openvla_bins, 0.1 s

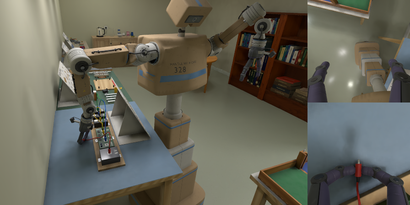R -405 223 1142, -28 85 44, 13 -42 90, 9, tips 0 -14 130, 0 12 131. L 486 -133 1003, -4 90 43, -82 22 -54, 126, tips 0 75 146, 0 -74 147. Base. Camera 705, 4 -90 -43

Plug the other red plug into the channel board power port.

128 128 128 128 128 128 0 128 128 128 128 128 128 128 128 128 128 128 128 255 128 128 128 128 128 128 128 128 128
